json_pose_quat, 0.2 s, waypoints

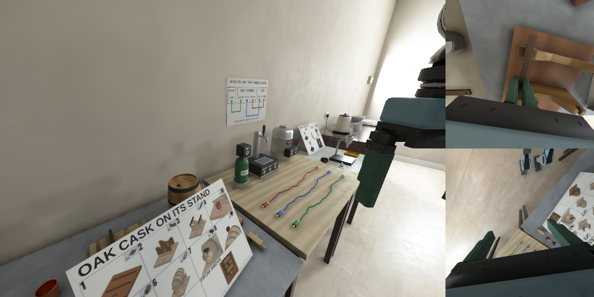R 354 -247 438, 0 0 -100, 0 100 0, 110. L 248 507 115, -1 -1 -100, 42 -91 0, 9. Base. Camera 180 0 566, 94 0 -34, 0 -100 0
{"right": {"position": [0.354, -0.247, 0.438], "rotation": [0.001, 0.000, 1.000, 0.001], "gripper": 0.110}, "left": {"position": [0.248, 0.507, 0.115], "rotation": [0.002, 0.977, 0.214, -0.004], "gripper": 0.009}, "base": [0.000, 0.000, 0.000]}

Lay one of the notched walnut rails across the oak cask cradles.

{"right": {"rotation": [0.000, 0.000, 1.000, 0.000]}, "left": {"position": [0.251, 0.509, 0.105], "rotation": [0.003, 0.977, 0.214, -0.009], "gripper": 0.000}}
